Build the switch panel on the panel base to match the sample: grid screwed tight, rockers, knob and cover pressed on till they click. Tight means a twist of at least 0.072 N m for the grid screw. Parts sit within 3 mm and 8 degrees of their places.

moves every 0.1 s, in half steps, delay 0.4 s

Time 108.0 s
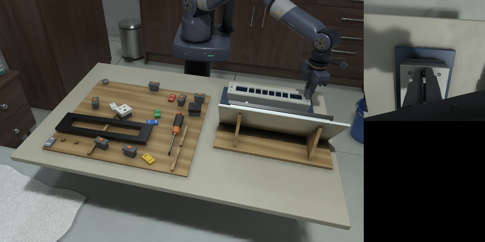C540 R621665481500600500499500400008e571577543

R499498502501620498500
R499498502501620498500
R499498502501622498500
R499498502501620498500
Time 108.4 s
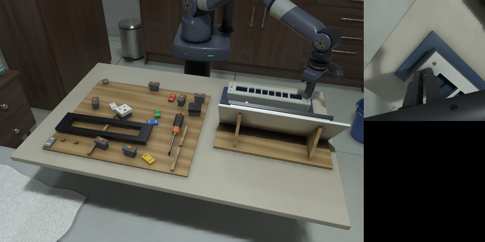C540 R621665481500600500421500439008e571577543

R499498502501622498500
R499498502500620500500
R499498502500622500500
R499498502501620498500
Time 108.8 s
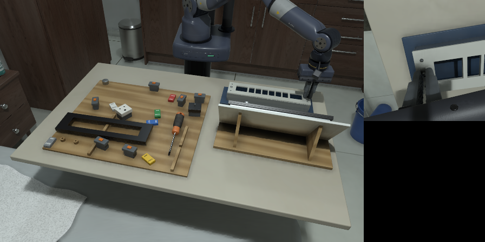C540 R621665481500600500403500524008e571577543

R499498502501620498500
R499498502500622500500
R499498502500620500500
R499498502500612500500
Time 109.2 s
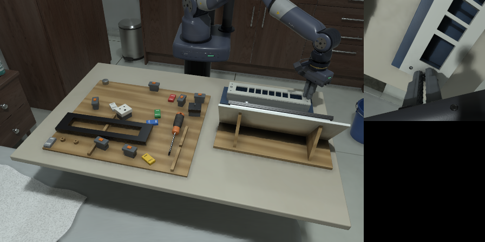C540 R621665481500600500458500591008e571577543

R499498502500570500500
R499498502500528500500
hold
hold
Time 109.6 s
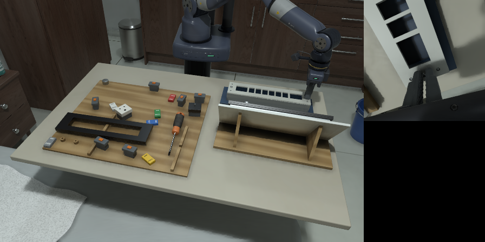C540 R621665481500600500552500585008e571577543

R499498502501498498514
R499498502501500498506
R497498501500500500500
hold
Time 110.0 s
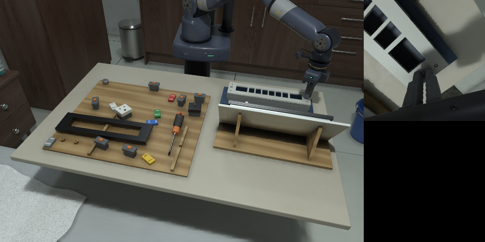C540 R621665481500600500563500578008e571577543

R499498502500492500500
R499498502498450499500
R499498502498406499500
R497496501500384500500
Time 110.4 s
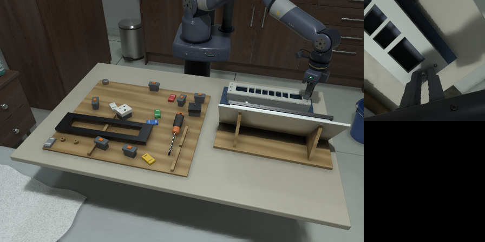C540 R621665481500600501562499578014e571577543

R497498501500378500500
R497498501498380499500
R499498502498380499500
R499498502500380500500
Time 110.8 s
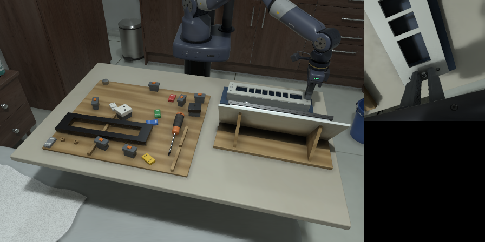C540 R621665481500600500509500600014e571577543

R499498502500380500500
R497498501500380500500
R497498501498380499500
R497498501498380499500
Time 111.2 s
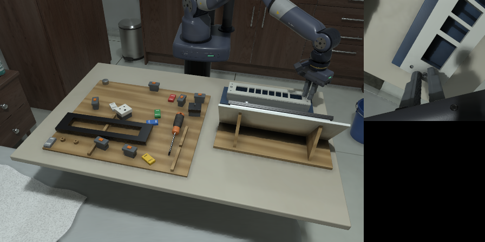C540 R621665481501600500435500576014e571577543

R499496504500382500500
R499498504499382502500
R499498502498378499500
R499498502500378500500
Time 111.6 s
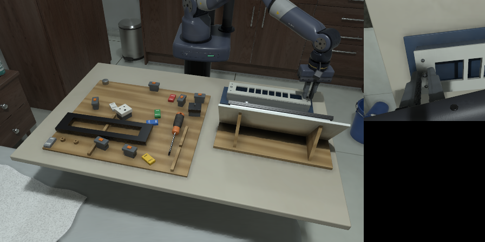C540 R621665481501600500400501497014e571577543

R497498501500378500500
R497498501498380499500
R497498501498380499500
R499498502497380501500
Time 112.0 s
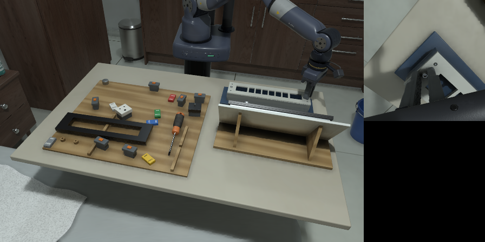C540 R621665481501600500440501420014e571577543

R499498502499380502500
R499496502500380500500
R497498501500380500500
R497498501498380499500
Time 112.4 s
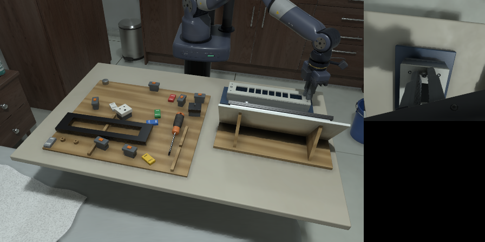C540 R621665481501600500525500403014e571577543

R499498502498380499500
R499498502500380500500
R499498502500388500500
R497498501500430500500
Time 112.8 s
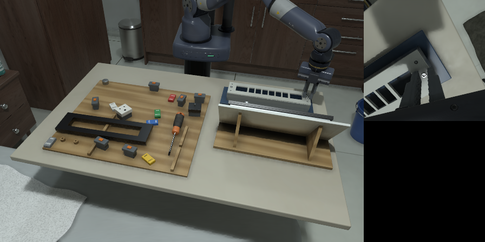C540 R621665481500600500596500471014e571577543

R497498501500476500500
hold
hold
R499498504498500499486
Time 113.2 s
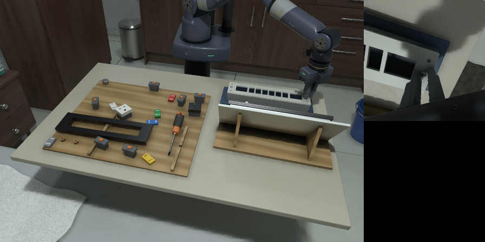C540 R621665481500600500591500541014e571578543

hold
R499496502
hold
R499496502500510500500
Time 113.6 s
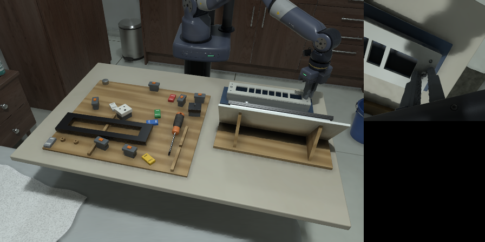C540 R621665481500600500589500545014e571578542

R499496502500550500500
R499496502501594498500
R499496502501616498500
R499496502501620498500
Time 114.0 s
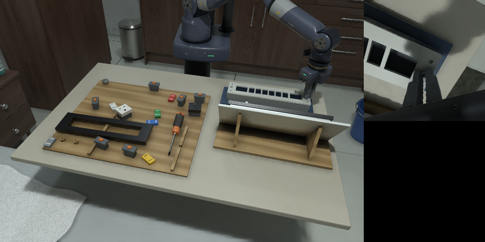C540 R621665481500600500590500544008e571577543

R499496502500622500500
R499496502500620500500
R499496502501620498500
R499496502501620498500
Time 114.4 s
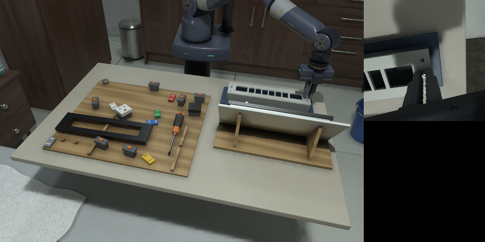C540 R621665481500600500597500477008e571577543

R499496502501620498500
R499496502500620500500
R499496502500622500500
R499496502501622498500
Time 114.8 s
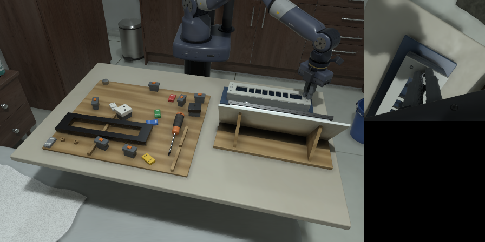C540 R620665481500600500542500409008e571577543

R499496502501620498500
R499496502501620498500
R500496500501620498500
R500496500501620498500
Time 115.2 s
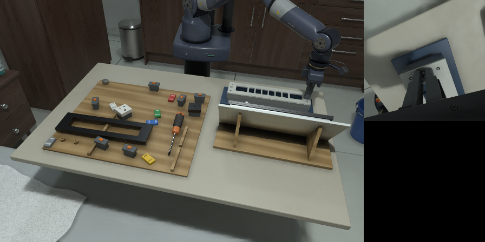C540 R620665481500600500445500416008e571577543

R500496500500620500500
R500496500500620500500
R499496502500620500500
R499496502500622500500
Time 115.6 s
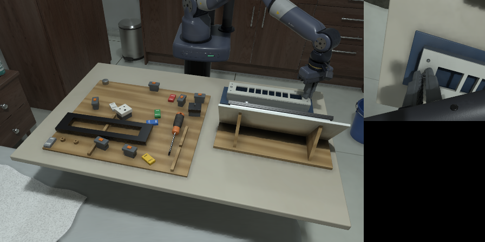C540 R621665481500600500400500491008e571577543

R499496502500620500500
R499496502498620499500
R499496502498618499500
R499496502500620500500
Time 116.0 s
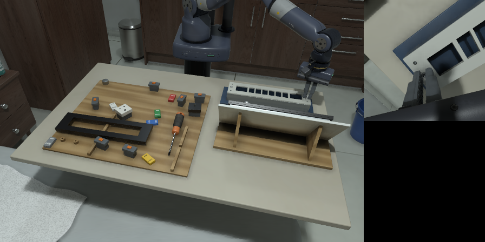C540 R621665481500600501423499564008e571578543

R499496502501622498500
R499496502501612498500
R499496502500572500500
R499496502500528500500
